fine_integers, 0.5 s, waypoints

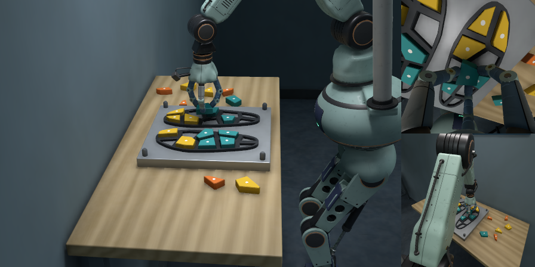R 450 189 84, 1 0 -100, -1 -100 0, 36, tips 0 -24 146, 24 14 145, -23 14 145. Base. Camera 240 1673 784, 13 -87 -47, -99 -13 -4
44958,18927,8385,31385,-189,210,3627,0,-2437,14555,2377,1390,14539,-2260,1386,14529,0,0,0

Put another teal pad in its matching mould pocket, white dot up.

42591,21130,6746,31393,-1375,161,2129,0,367,13053,-1186,-691,12076,1126,-622,12181,-1,10,0
